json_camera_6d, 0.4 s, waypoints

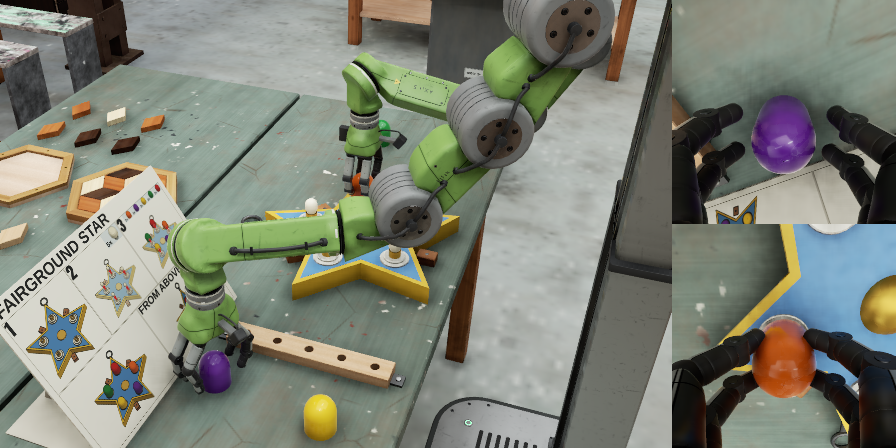R 58 -83 1628, 0 82 57, -34 53 -77, 29, tips 19 -22 145, 18 23 146, -18 23 146, -18 -24 146. L -202 237 1248, -1 82 58, -73 39 -56, 68, tips 19 42 147, 18 -42 147, -18 -42 147, -18 42 147. Base. Camera 941, 0 -82 -57
{"right": {"position": [0.058, -0.083, 1.628], "rotation": [0.941, 0.192, -0.278, -0.338, 0.535, -0.774], "gripper": 0.029, "thumb": [0.019, -0.022, 0.145], "index": [0.018, 0.023, 0.146], "middle": [-0.018, 0.023, 0.146], "ring": [-0.018, -0.024, 0.146]}, "left": {"position": [-0.202, 0.237, 1.248], "rotation": [0.678, 0.426, -0.599, -0.735, 0.387, -0.557], "gripper": 0.068, "thumb": [0.019, 0.042, 0.147], "index": [0.018, -0.042, 0.147], "middle": [-0.018, -0.042, 0.147], "ring": [-0.018, 0.042, 0.147]}, "base": [0.000, 0.000, 0.000]}

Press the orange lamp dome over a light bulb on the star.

{"right": {"position": [0.059, -0.080, 1.630], "rotation": [0.941, 0.193, -0.278, -0.338, 0.534, -0.775], "gripper": 0.014, "thumb": [0.018, 0.003, 0.134], "index": [0.022, -0.014, 0.128], "middle": [-0.014, -0.014, 0.128], "ring": [-0.015, 0.014, 0.127]}, "left": {"position": [-0.202, 0.237, 1.248], "rotation": [0.678, 0.425, -0.599, -0.735, 0.387, -0.557], "gripper": 0.068, "thumb": [0.019, 0.042, 0.147], "index": [0.018, -0.042, 0.147], "middle": [-0.018, -0.043, 0.147], "ring": [-0.018, 0.043, 0.147]}, "base": [0.000, 0.000, 0.000]}
